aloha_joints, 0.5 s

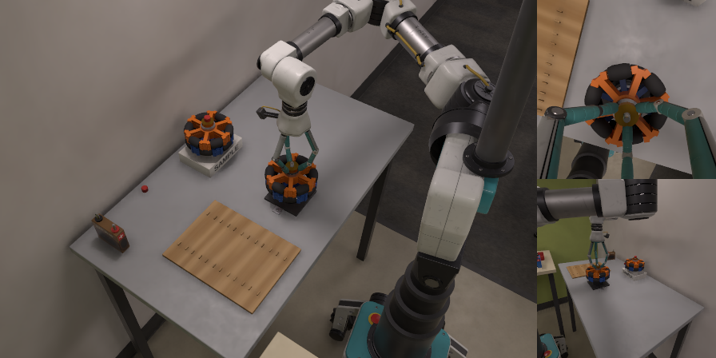R joints 107 44 -102 115 -83 84 0, 427 -108 927, 0 0 -100, -35 -94 0, 27, tips 0 -19 198, 17 11 199, -17 12 199. Torso joints 303. Base. Camera 102 744 1931, 27 -59 -76, -91 -42 0
[1.875, 0.767, -1.772, 2.011, -1.441, 1.473, 0.008, 0.16, 0.000, -0.019, 0.198, 0.017, 0.011, 0.199, -0.017, 0.012, 0.199, 0.303, 0.000, 0.000, 0.000]

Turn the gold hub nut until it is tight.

[1.881, 0.765, -1.794, 2.004, -1.441, 1.453, 0.702, 0.07, 0.000, 0.010, 0.188, -0.017, -0.014, 0.181, 0.017, -0.012, 0.181, 0.307, 0.000, 0.000, 0.000]
